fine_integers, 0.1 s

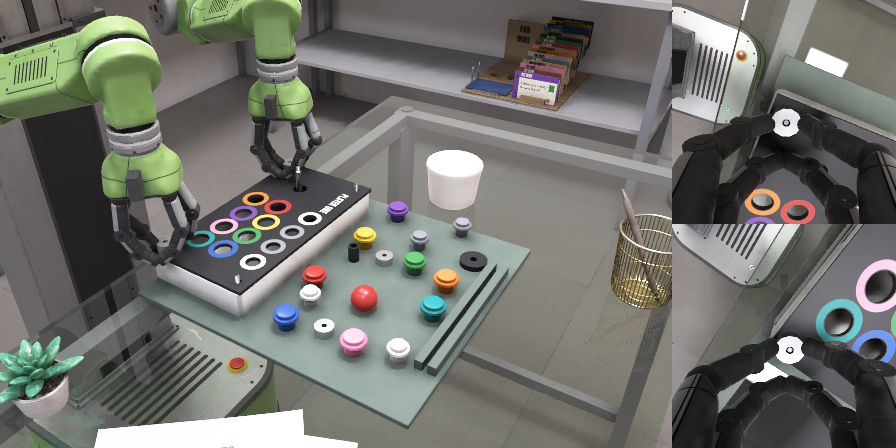R 332 -158 67, 0 0 -100, 79 61 0, 16, tips 19 -11 146, 18 22 146, -18 6 145, -18 -3 146. L 340 107 67, 0 0 -100, 94 33 1, 16, tips 19 18 146, 18 -15 146, -18 -5 145, -18 4 146. Base. Camera 912 -600 551, -47 69 -55, 84 55 -2
33236,-15798,6707,-13920,-28143,-12,1637,1912,-1064,14552,1842,2173,14575,-1842,599,14530,-1842,-339,14555,34003,10718,6701,18199,25583,89,1641,1912,1766,14561,1842,-1475,14581,-1842,-490,14527,-1842,436,14567,0,0,0

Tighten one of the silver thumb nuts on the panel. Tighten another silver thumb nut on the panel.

32663,-15822,6677,-18917,-25056,-15,0,1883,1500,13043,1842,-1620,12577,-1842,-2877,12056,-1842,3211,11879,33215,10830,6583,22790,21597,68,0,1874,-792,13251,1842,2272,12306,-1842,2984,12049,-1842,-3080,11955,9,-7,-1
